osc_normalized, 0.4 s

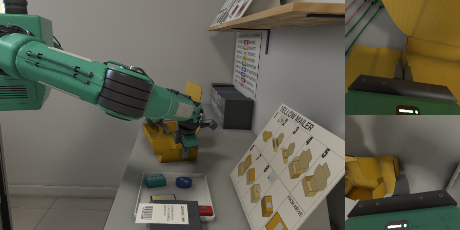R 609 -181 41, 10 40 -91, 2 -92 -40, 0. L 628 149 27, 64 1 -77, 1 -100 -1, 2. Base. Camera 279 -1143 457, 27 93 -25, 96 -27 3

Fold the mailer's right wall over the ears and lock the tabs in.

[-0.001, 0.027, 0.143, 0.105, -0.169, 0.024, 0.71, 0.005, 0.000, -0.004, 0.000, 0.000, 0.000, 1.00, 0.000, 0.000, 0.002]
